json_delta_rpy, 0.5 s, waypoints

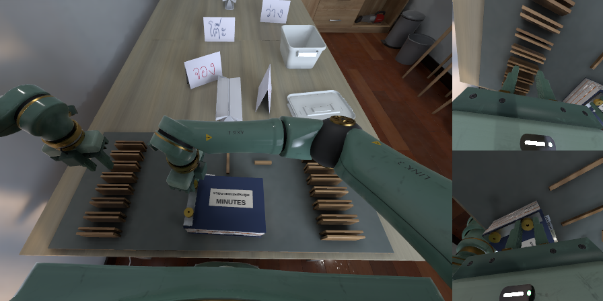R 357 102 857, 1 0 -100, 97 -24 1, 23. L 386 358 890, 1 0 -100, 16 -99 0, 36. Base. Head 2 56. Camera 145 3 1341, 56 2 -83, 3 -100 0

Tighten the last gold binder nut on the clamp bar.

{"right": {"position": {"x": -0.9, "y": 0.3, "z": 1.5}, "rotation": {"roll": 0.1, "pitch": 0.0, "yaw": 2.1}, "grip": 0.34}, "left": {"position": {"x": -0.2, "y": -0.2, "z": 0.1}, "rotation": {"roll": 0.1, "pitch": 0.3, "yaw": 0.0}}, "base": {"forward": 0.2, "left": 0.4, "turn_left": 0.0}}
